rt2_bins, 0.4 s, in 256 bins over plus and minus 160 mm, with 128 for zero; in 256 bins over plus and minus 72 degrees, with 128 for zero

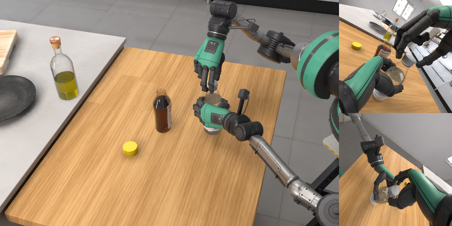R 321 -387 207, -1 0 -100, 81 59 -1, 47, tips 15 17 124, 23 79 125, 6 78 125, -10 40 66, -21 39 59. L 314 -398 123, -50 -80 -34, -85 53 0, 47, tips 16 -16 124, 21 -77 125, 4 -80 125, -12 -81 121, -28 -77 109. Camera 879 514 1028, -31 -68 -66, -89 45 -5

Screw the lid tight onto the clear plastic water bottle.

0 129 128 128 128 128 128 167 128 127 128 128 124 128 128 124 129 127 128 129 128 128 129 128 128 128 128 128 128 168 128 128 128 128 128 128 128 128 128 128 128 128 128 128 128
